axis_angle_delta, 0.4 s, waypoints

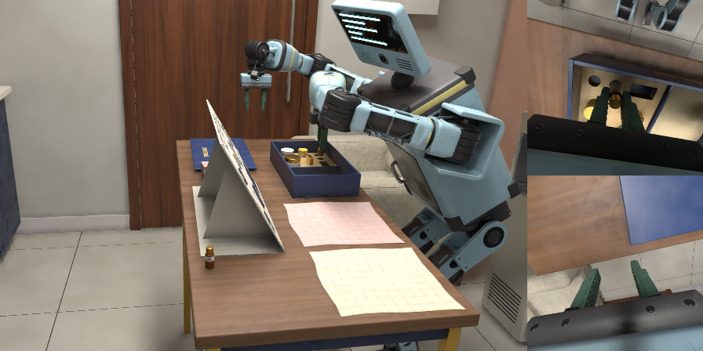R 525 -407 137, 0 0 -100, 100 -1 0, 48. L 344 -116 73, 0 0 -100, 0 100 0, 19. Base. Camera 859 1498 589, -18 -92 -35, -98 18 4

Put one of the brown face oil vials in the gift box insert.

right position: 0.0 0.0 0.0
left position: 0.0 0.1 -0.8; rotation: -0.14 -0.26 0.95 0.1; gripper: 1.3
base: 0.0 0.0 0.0
